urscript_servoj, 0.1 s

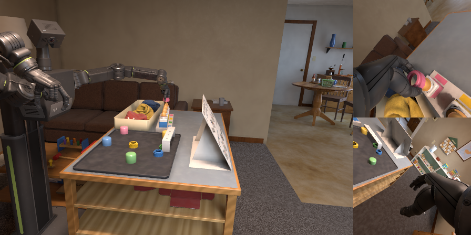R joints 30 127 -24 101 138 -60 -26, 384 -472 333, 0 0 -100, 96 29 0, 56, tips 13 5 105, 20 74 105, 5 74 105, -9 34 55, -18 33 50. L joints 107 54 -119 51 71 -77 82, 578 600 158, 0 0 -100, -13 -99 0, 41, tips 12 -11 104, 20 -64 105, 5 -65 105, -8 -36 47, -18 -35 43. Torso joints 668. Base. Camera 839 -1154 521, -10 96 -27, 99 11 4
servoj([0.5234, 2.2126, -0.4248, 1.7685, 2.4055, -1.0400, -0.4481]) # right
rq_move(77) # right
set_thumb([0.013, 0.005, 0.105]) # right
set_index([0.020, 0.074, 0.105]) # right
set_middle([0.005, 0.074, 0.105]) # right
set_ring([-0.009, 0.034, 0.055]) # right
set_little([-0.018, 0.033, 0.050]) # right
servoj([1.8624, 0.9474, -2.0789, 0.8869, 1.2341, -1.3441, 1.4347]) # left
rq_move(126) # left
set_thumb([0.012, -0.011, 0.104]) # left
set_index([0.020, -0.064, 0.105]) # left
set_middle([0.005, -0.065, 0.105]) # left
set_ring([-0.008, -0.036, 0.047]) # left
set_little([-0.018, -0.035, 0.043]) # left
set_torso([0.668])
set_base([0.000, 0.000, 0.0000])

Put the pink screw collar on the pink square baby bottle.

servoj([0.5243, 2.2132, -0.4251, 1.7693, 2.4056, -1.0401, -0.4478]) # right
set_index([0.020, 0.073, 0.105]) # right
set_little([-0.017, 0.033, 0.050]) # right
servoj([1.8661, 0.9953, -2.0768, 0.9641, 1.2099, -1.3038, 1.5028]) # left
rq_move(172) # left
set_thumb([0.014, -0.039, 0.098]) # left
set_index([0.018, -0.051, 0.103]) # left
set_middle([0.005, -0.052, 0.102]) # left
set_base([0.000, 0.000, -0.0001])
